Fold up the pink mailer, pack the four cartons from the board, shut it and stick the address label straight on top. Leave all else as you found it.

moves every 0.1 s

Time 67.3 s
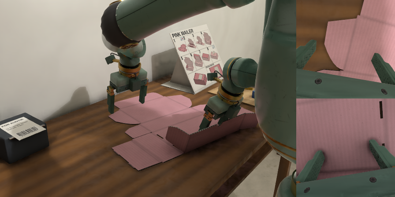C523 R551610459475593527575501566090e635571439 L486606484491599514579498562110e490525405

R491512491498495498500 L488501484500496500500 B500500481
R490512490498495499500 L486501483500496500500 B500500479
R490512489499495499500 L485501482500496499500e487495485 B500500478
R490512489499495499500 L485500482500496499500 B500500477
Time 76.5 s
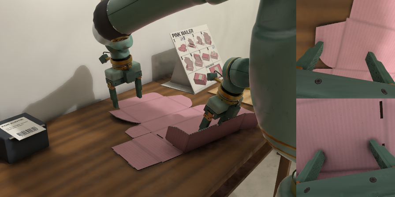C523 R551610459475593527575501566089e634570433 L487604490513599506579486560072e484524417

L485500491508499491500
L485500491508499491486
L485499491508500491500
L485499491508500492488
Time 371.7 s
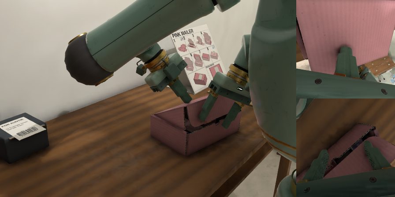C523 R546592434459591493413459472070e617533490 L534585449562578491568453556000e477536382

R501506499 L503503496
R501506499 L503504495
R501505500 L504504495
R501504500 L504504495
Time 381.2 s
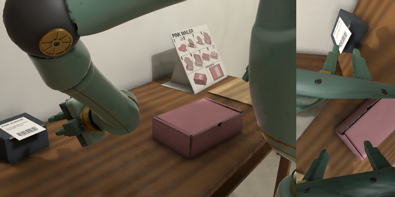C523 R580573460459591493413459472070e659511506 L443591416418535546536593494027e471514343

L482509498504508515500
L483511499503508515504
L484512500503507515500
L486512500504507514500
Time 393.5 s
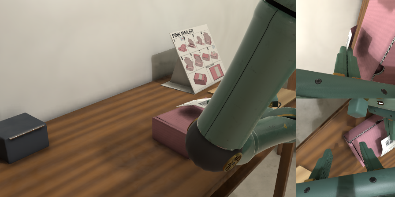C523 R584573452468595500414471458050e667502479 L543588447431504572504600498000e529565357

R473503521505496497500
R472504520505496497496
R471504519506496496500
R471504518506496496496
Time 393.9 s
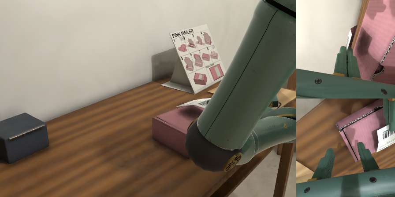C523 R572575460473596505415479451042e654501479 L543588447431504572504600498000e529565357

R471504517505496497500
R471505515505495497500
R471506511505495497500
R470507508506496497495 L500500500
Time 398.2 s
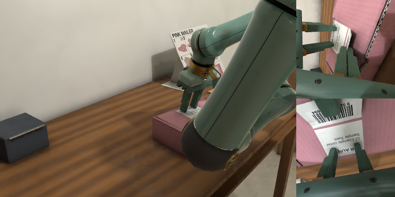C523 R532593460484597520423501436034e609516453 L544597446440549563533587464000e527564356

L500499500500500500507
L500498499500500500508
L501497499
L503496497
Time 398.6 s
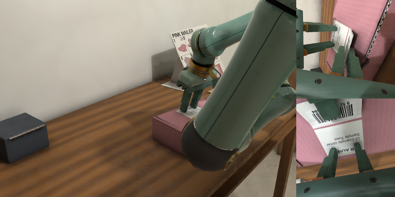C523 R532593460484597520423501436034e609516454 L544597445440549564533587464007e527564356

L505494494
L506493492500500500503
L507492491
L506491489500500500511
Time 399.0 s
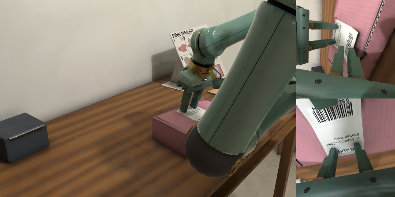C523 R532593460484597520423501436034e609516453 L547594442440549564533587464020e528565354

L497488483
L485485477500501500509e481494480
L477484474500502500500e471489477
L474485475500503500507
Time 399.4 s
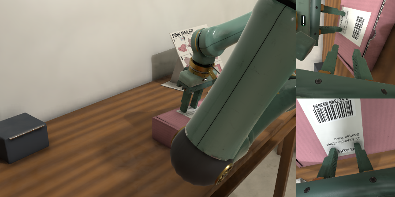C523 R532593460484597520423501436034e609516454 L540588432442549565532587463036e522563346

L473487477500504500500
L471488478500504501507
L470489479500504501500
L469490480500505500507
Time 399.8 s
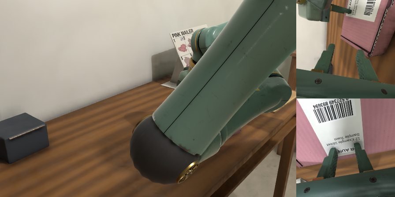C523 R532593460484597520423501436034e609516454 L530583424445549568530587461043e508553335

L469490480500505500500e463459476
L469490480500505500507
L469490480500505500500
L469490479500505500506
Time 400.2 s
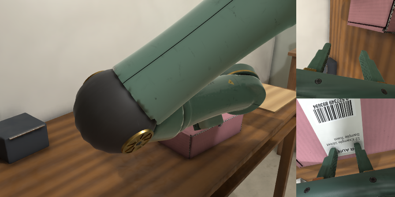C523 R532593460484597520423501436034e609516454 L515579415452549572527587459063e494535324

L469490479500505500500
L469490479500505500507
L470490480500506500500
L472491482499506500500
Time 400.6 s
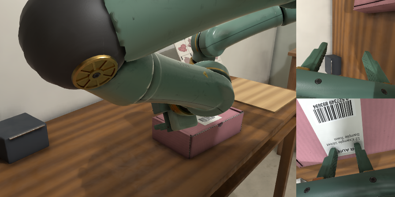C523 R532593460484597520423501436034e609516454 L503575406458549576523587457070e487512314

L482495488
L493498496
hold
hold
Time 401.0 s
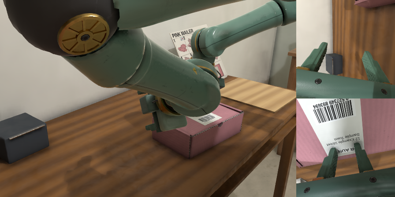C523 R532593460484597520423501436034e609516454 L500574404459550576523587456070e486504311

R501498499
R503495497499501499500
R507494493 L500499500
R511496488
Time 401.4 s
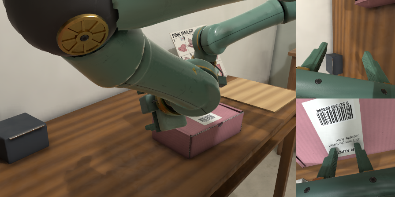C523 R534592458485597519423501436034e609515455 L499574404459550576523587456070e486504311

R514500484
R513503485
R508505490
R504505496
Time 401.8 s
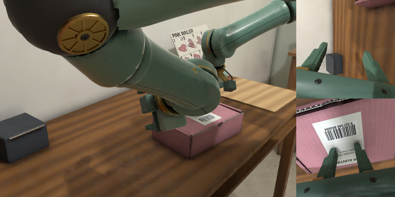C523 R538593453485597519423501436034e612515458 L499574404459550576523587456070e486504311

R501503498
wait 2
R501500500
hold
R500502500
R500503500
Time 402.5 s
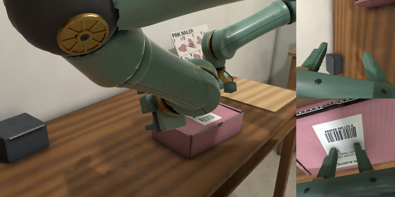C523 R539594453485597519423501436034e612515458 L499574404459550576523587456070e486504311

R500505500
hold
R500504500
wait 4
R500503500
hold
hold
R500497499
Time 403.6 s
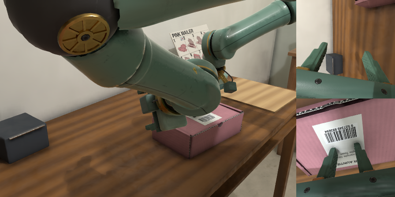C523 R539594453485597519423501436034e612515458 L499574404459550576523587456070e486504311

R502495496501499501500
R506494492
R511496487
R514499485
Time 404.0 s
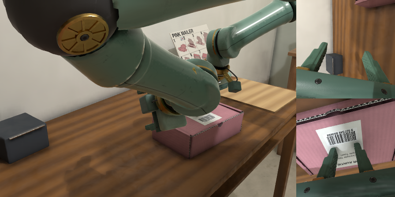C523 R541592449484597520424501436034e614513460 L499574404459550576523587456070e486504311

R513503485
R508505490
R504506495
hold
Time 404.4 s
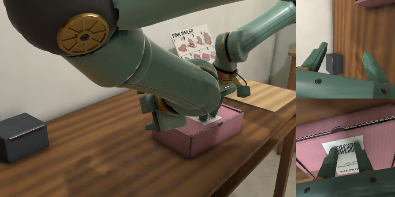C523 R544593445484597520423501436034e615514460 L499574404459550576523587456070e486504311

hold
hold
R500501500
R500502500
R500504500
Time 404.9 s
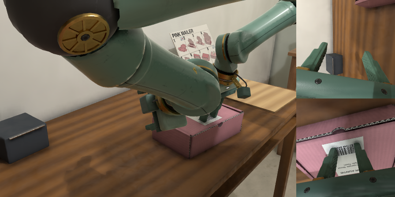C523 R545594445484597520423501436034e615514460 L499574404459550576523587456070e486504311

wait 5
R500503500
hold
hold
hold
R500498500
R501495500500500500506
R501489501
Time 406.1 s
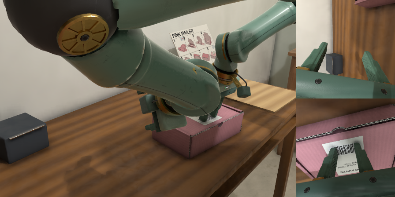C523 R544593445484597520424501436038e615514461 L499574404459550576523587456070e486504311

R504483502500500500515
R513479507
R522477513500500500512
R528477516
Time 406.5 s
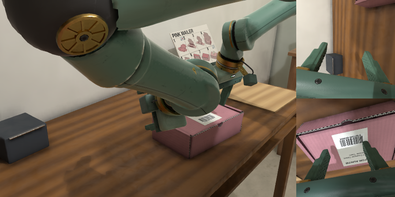C523 R549585448484597520424501436065e620508466 L499574404459550576523587456070e486504311

R530478516500500499510
R532480514
R533482514500500500507
R534484514
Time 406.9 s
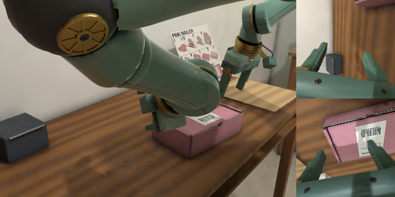C523 R562577454484597520424501435082e632501474 L499574404459550576523587456070e486504311

R535485513500500499507
R536486513
R536487513500500499507
R537488512
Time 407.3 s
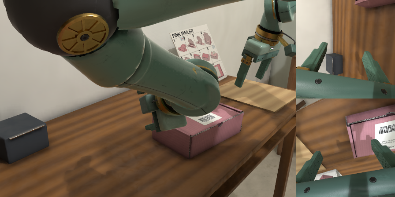C523 R577571459484597520424501435096e647495479 L499574404459550576523587456070e486504311

R537487512500500500507
R537487513
R536487513500500499507
R536488513
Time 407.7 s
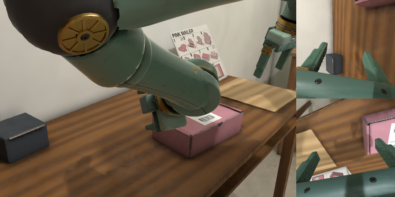C523 R592565465484597520424501435110e665491480 L499574404459550576523587456070e486504311

R534488512
R523493508
hold
R501500500
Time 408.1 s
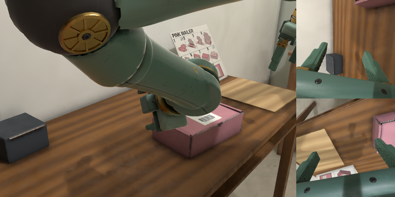C523 R601562468484597520424501435110e676489479 L500574404459550576523587456070e486504311

hold
hold
hold
hold
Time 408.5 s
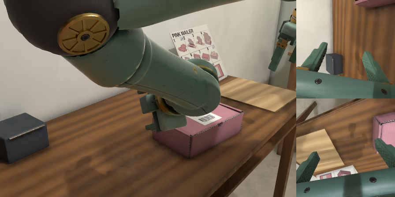C523 R601562468484597520424501435110e676489479 L499574404459550576523587456070e486504311

hold
hold
hold
hold
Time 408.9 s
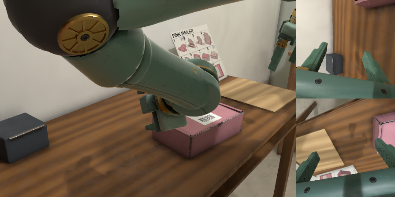C523 R601562468484597520424501435110e676489479 L499574404459550576523587456070e486504311

hold
hold
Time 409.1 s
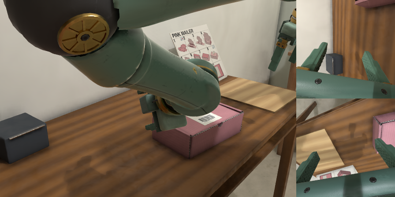C523 R601562468484597520424501435110e676489479 L499574404459550576523587456070e486504311

hold
hold
hold
hold
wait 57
done
